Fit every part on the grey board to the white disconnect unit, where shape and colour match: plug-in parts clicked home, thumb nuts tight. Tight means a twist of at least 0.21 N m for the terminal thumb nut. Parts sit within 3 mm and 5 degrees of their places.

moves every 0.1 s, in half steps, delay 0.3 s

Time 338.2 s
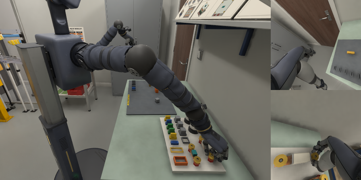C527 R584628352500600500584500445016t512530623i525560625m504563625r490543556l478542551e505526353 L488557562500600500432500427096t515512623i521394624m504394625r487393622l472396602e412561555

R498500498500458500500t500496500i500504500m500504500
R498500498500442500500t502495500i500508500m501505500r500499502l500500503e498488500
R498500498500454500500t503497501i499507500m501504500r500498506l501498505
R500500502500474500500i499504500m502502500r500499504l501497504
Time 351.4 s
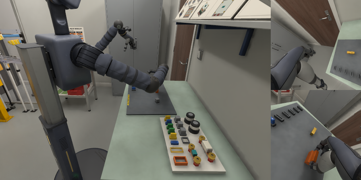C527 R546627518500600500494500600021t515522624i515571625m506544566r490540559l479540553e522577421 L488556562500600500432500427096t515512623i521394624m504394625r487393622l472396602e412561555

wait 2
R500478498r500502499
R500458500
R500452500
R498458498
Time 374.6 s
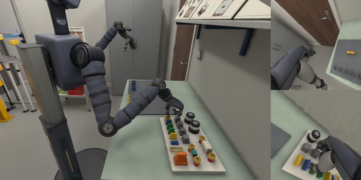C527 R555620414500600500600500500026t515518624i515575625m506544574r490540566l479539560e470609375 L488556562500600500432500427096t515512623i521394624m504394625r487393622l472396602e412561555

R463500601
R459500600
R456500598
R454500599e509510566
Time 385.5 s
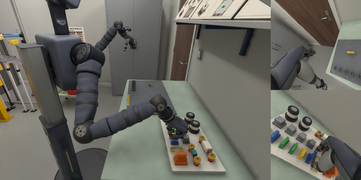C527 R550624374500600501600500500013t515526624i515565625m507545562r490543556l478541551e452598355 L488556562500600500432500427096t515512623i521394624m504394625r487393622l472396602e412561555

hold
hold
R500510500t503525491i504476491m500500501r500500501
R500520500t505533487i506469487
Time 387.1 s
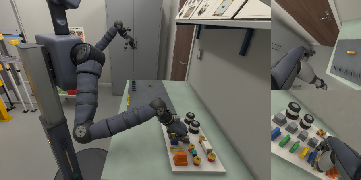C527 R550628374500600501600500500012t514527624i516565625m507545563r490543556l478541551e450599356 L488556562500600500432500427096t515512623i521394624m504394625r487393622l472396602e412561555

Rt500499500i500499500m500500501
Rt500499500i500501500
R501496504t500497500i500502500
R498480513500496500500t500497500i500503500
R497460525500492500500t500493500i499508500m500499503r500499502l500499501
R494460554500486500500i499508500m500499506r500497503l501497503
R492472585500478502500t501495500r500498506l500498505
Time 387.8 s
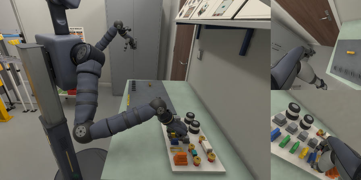C527 R550627375500600501600500500017t514524624i516567625m507545563r490543556l478541551e451599356 L488556562500600500432500427096t515512623i521394624m504394625r487393622l472396602e412561555

R491484600500474502500t501499500m499500506r500499504e532494498
R490496604500474500500t501500500m499500505l500500502
R490502602500472500500r500500502l501500502
R490502602500472500500m500500502
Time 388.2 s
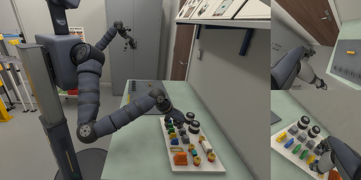C527 R549620389500600501599500513027t514517624i515575625m507544569r490540560l478539555e455598355 L487556562500600500432500427096t515512623i521394624m504394625r487393622l472396602e412561555

R490502602500472500500r500500502
R492502604502472500500m500500501r500500502l500500502
R492502604502474500500
R490502604500474500500r500500502
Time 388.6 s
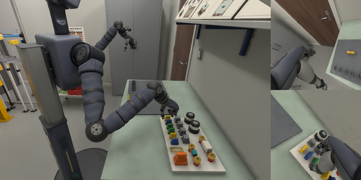C527 R546620414500600500593500536027t515518624i515576625m506544573r490540563l479539557e466598357 L488556562500600500432500427096t515512623i521394624m504394625r487393622l472396602e412561555

R490502602500472500500l500500501
R492502602502472500500
R492502602502472500500
R490502604502474502500
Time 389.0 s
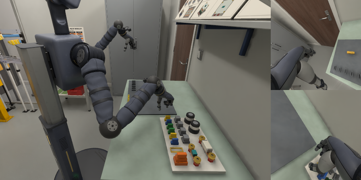C527 R545621435500600499585501552027t515518624i515576625m506543574r490540565l479539559e475599362 L488556562500600500432500427096t515512623i521394624m504394625r487393622l472396602e412561555

R490502604502474502500
R490502604502472500500
R490502604502472500500
R490502604502472500500
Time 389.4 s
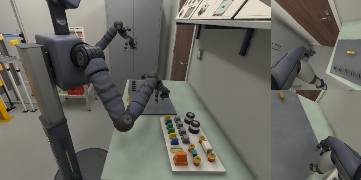C527 R542621460499600500571501571027t515518624i515576625m506543574r490540566l479539560e491600376 L488556562500600500432500427096t515512623i521394624m504394625r487393622l472396602e412561555

R490502604502472500500
R490502604502472500500
R490502604502474500500
R490502604502474500500
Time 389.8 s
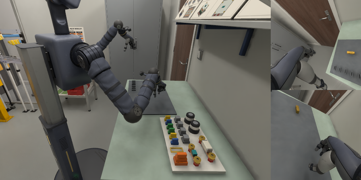C527 R540622483500600499554501584027t515518624i515576625m506543574r490540566l479539560e500601393 L488556562500600500432500427096t515512623i521394624m504394625r487393622l472396602e412561555

R490502604502472500500
R490502604502472500500
R490502604502474500500
R490502604502474500500
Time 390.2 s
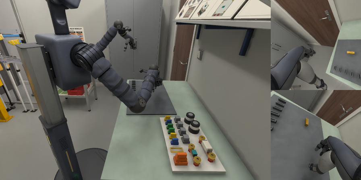C527 R539623503500600499538501592027t515518624i515576625m506543574r490540566l479539560e503601408 L488556562500600500432500427096t515512623i521394624m504394625r487393622l472396602e412561555

R490504604502472500500
R490504604502472500500
R489506600502474500500
R488510594502476500500
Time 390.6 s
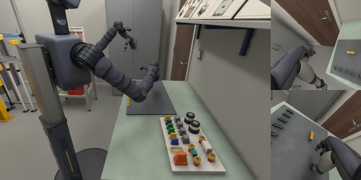C527 R537623525500600500518500598027t515518624i515576625m506543574r490540566l479539560e506596428 L488556562500600500432500427096t515512623i521394624m504394625r487393622l472396602e412561555

R490518573502482500500
R493520548502488500500
R496514523
R499504506500498500500
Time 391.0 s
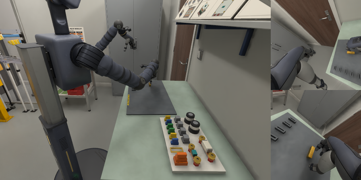C527 R535625547500600500499500600027t515518624i515576625m506543574r490540566l479539560e504587449 L488556562500600500432500427096t515512623i521394624m504394625r487393622l472396602e412561555

hold
hold
R500506500t500496500i500504500
R500510500t500490500i500510500
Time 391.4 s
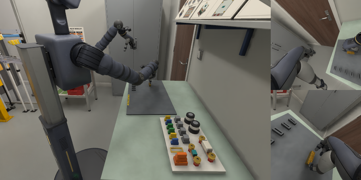C527 R534627551500600499495501600027t515518624i515576625m506543574r490540566l479539560e503583457 L488556562500600500432500427096t515512623i521394624m504394625r487393622l472396602e412561555

R500514500
R500516498
R498520498
R498522500
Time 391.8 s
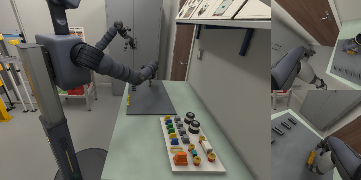C527 R534629551500600499495501600036t515512624i515582626m506544574r490540566l479539560e502583457 L488556562500600500432500427096t515512623i521394624m504394625r487393622l472396602e412561555

R498514500
hold
R500500500
hold
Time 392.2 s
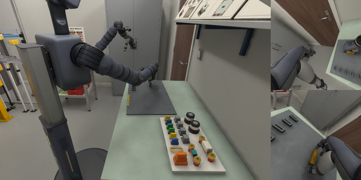C527 R534633551500600499495501600041t515508624i515586625m506544574r490540566l479539560e501584457 L488556562500600500432500427096t515512623i521394624m504394625r487393622l472396602e412561555

Rt500506500i500496500
Rt500507500i500495500
hold
Rt500504500i500495500
Rt500503500i500495500
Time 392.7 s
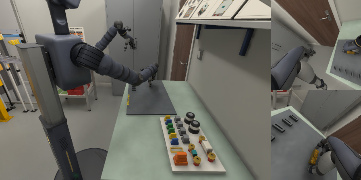C527 R534634551500600499495501600038t515511624i515584625m506544574r490540566l479539560e501584457 L488556562500600500432500427096t515512623i521394624m504394625r487393622l472396602e412561555

Rt500503500i500495500
Rt500499500i500499500
Rt501505499i501494499
Rt501512498i501488498m500500497r500500497l501501498
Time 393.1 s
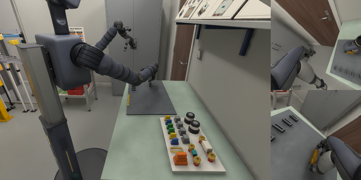C527 R534634551500600500495500600030t515515624i515578626m506544574r490540566l479539560e501584457 L488556562500600500432500427096t515512623i521394624m504394625r487393622l472396602e412561555

Rt502518497i502483497
Rm500500497l501500497
Rt501518497i502482497m500500497r500500497l500500497
Rm500500497
Rm500500497r500500497l500500498
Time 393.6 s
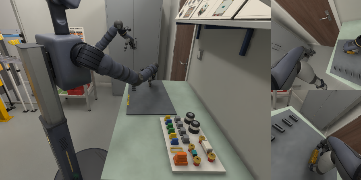C527 R534634551500600499495501600028t515517624i515576625m506544571r490540563l479540558e501584457 L488556562500600500432500427096t515512623i521394624m504394625r487393622l472396602e412561555

Rm500500497r499500497l500501498
R500496500
R500478500m501500497r500501497l500501498
R500458500
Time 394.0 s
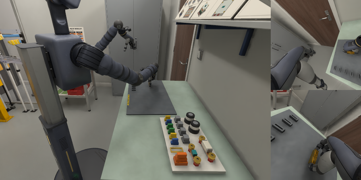C527 R534634551500600500495500600028t515517624i516576625m506544568r491540560l479539555e501584457 L488556562500600500432500427096t515512623i521394624m504394625r487393622l472396602e412561555

R500454500m500500497l500501498
R500460498m500501498r500501499
R500474498
hold
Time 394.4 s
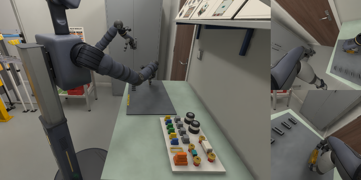C527 R534628551500600500495500600028t515517624i516576625m507544565r490541557l478541552e502583457 L488556562500600500432500427096t515512623i521394624m504394625r487393622l472396602e412561555

Rr499501499
hold
R501500496500502500500
R501498475500508500500
R504498450500512500500
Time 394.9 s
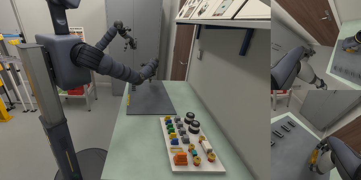C527 R534624551500600499495501600029t515517624i516576625m507545563r490542556l478541551e503582457 L488556562500600500432500427096t515512623i521394624m504394625r487393622l472396602e412561555

R507498421500518500500
R509496402500524500500
R508494396500526502500
R508494396500526502500
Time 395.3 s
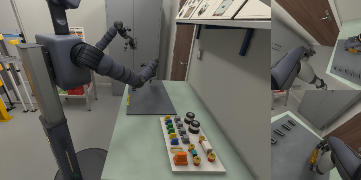C527 R534623546500600499500501600029t515517624i516576625m507545563r490542556l478542551e504586451 L488557563500600500432500427096t515512623i521394624m504394625r487393622l472396602e412561555

R508496398500526500500
R510496398498526500500
R510496396498526500500e489520413
R510496396498526500500
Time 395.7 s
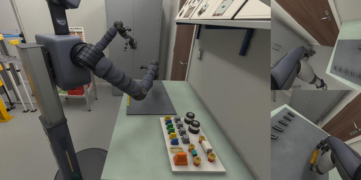C527 R536622524500600501519499598029t515517624i516576625m507545563r490542556l478542551e506596429 L488556562500600500432500427096t515512623i521394624m504394625r487393622l472396602e412561555

R508496396498526500500
R510496396498526500500
R510496396500526502500
R510496396500526502500
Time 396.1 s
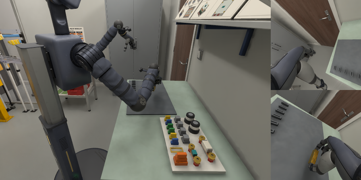C527 R538621501501600500538499592029t515517624i516576625m507545563r490542556l478542551e503601408 L488557562500600500432500427096t515512623i521394624m504394625r487393622l472396602e412561555

R508496398498526500500
R508496398498526500500
R510496396498526500500e461488424
R510496396498526500500e453488430
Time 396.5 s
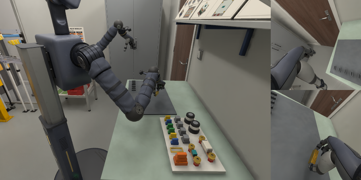C527 R541620475500600501558499582029t515517624i516576625m507545563r490542556l478542551e497599383 L488556562500600500432500427096t515512623i521394624m504394625r487393622l472396602e412561555

R510496396498526500500e448488435
R510496396498526500500e446490441
R510496396498526500500
R510496396498526500500
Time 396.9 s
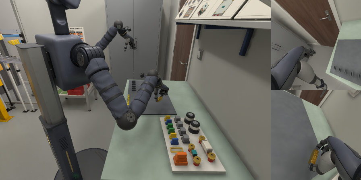C527 R542619455501600500571499571029t515517624i516576625m507545563r490542556l478542551e490597371 L488556562500600500432500427096t515512623i521394624m504394625r487393622l472396602e412561555

R510498396498526500500
R510498394500526500500
R510498394500526500500
R510498394498528502500t502518497i501483497r500501500
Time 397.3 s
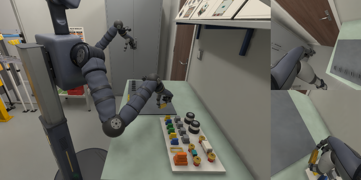C527 R544618433501600500583499555029t515517624i516576625m507545563r490542556l478542551e477595359 L488556562500600500432500427096t515512623i521394624m504394625r487393622l472396602e412561555

R510496396498528502500
R510496396498526500500
R508498396498526500500
R508498396498526500500
